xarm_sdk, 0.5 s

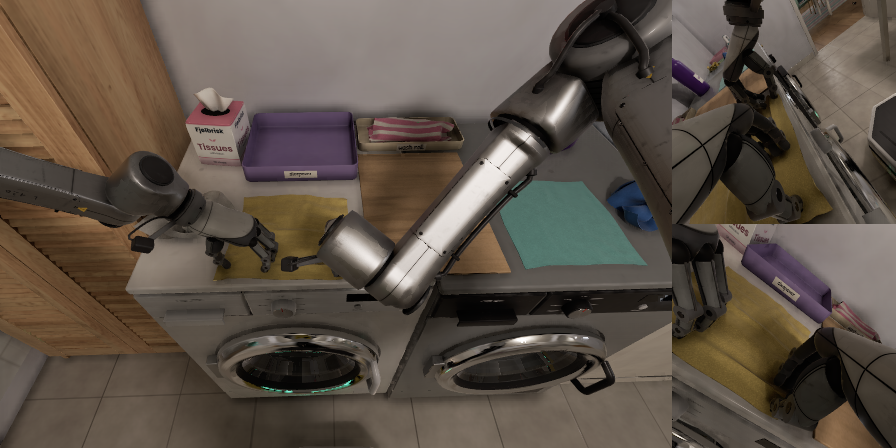R 492 -2 16, 2 0 -100, 100 2 2, 18, tips 16 35 133, 24 66 135, 6 72 135, -11 64 131. L 491 177 16, 0 -2 -100, -5 100 -2, 59, tips 12 -12 133, 25 -86 135, 6 -87 135, -11 -87 131. Base. Head 0 49. Camera 133 1 547, 66 0 -75, 0 -100 0
right.set_servo_cartesian([492.3, -1.9, 15.7, 178.7, -0.2, 91.1])
right.set_gripper_position(149)
right.move_thumb(16.0, 34.6, 133.1)
right.move_index(24.4, 66.1, 134.7)
right.move_middle(6.4, 72.0, 134.8)
right.move_ring(-11.1, 64.1, 131.5)
left.set_servo_cartesian([491.0, 176.9, 15.5, -178.8, -0.1, -176.9])
left.set_gripper_position(483)
left.move_thumb(12.3, -11.6, 133.1)
left.move_index(24.7, -86.4, 135.2)
left.move_middle(6.5, -87.1, 135.1)
left.move_ring(-11.1, -86.8, 131.5)
base.move(0.0, 0.0, 0.0)
head.move(0.0, 48.8)

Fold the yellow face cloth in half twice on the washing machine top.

right.set_servo_cartesian([492.2, -1.8, 15.4, 178.7, -0.1, 91.1])
right.set_gripper_position(178)
right.move_thumb(15.1, 31.2, 133.9)
right.move_index(24.4, 66.3, 134.8)
right.move_middle(6.1, 72.9, 134.6)
right.move_ring(-11.2, 64.0, 131.5)
left.set_servo_cartesian([492.2, 178.3, 18.3, -178.5, -0.2, -176.2])
left.set_gripper_position(251)
left.move_thumb(14.1, -33.4, 131.3)
left.move_index(23.7, -75.2, 134.3)
left.move_middle(6.5, -81.5, 134.1)
left.move_ring(-11.1, -81.9, 131.5)
base.move(0.1, 0.0, 0.0)
